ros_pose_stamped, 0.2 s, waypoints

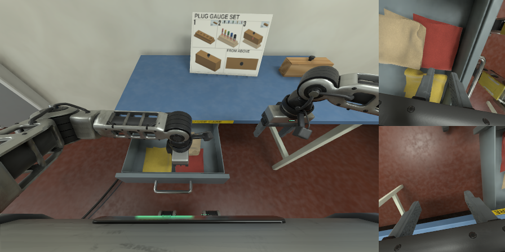R 354 -287 937, 1 -1 -100, 1 100 -1, 80. L 293 25 860, 1 0 -100, -100 1 -1, 28. Base. Head 0 54. Camera 113 0 1320, 58 0 -81, 0 -100 0
right_pose: {position: {x: 0.3540, y: -0.2874, z: 0.9368}, orientation: {x: 0.007, y: 1.000, z: -0.003, w: 0.003}}
right_gripper: {position: 0.0798}
left_pose: {position: {x: 0.2935, y: 0.0252, z: 0.8596}, orientation: {x: -0.704, y: 0.710, z: -0.003, w: 0.004}}
left_gripper: {position: 0.0281}
base: {forward: 0.0000, left: 0.0000, turn_left: 0.000}
head: {pan: -0.002, tilt: 0.949}

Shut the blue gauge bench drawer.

right_pose: {position: {x: 0.3541, y: -0.2870, z: 0.9369}, orientation: {x: 0.007, y: 1.000, z: -0.003, w: 0.003}}
left_pose: {position: {x: 0.2629, y: 0.0422, z: 0.8624}, orientation: {x: -0.703, y: 0.711, z: 0.000, w: 0.000}}
left_gripper: {position: 0.0305}
head: {pan: -0.005, tilt: 0.948}
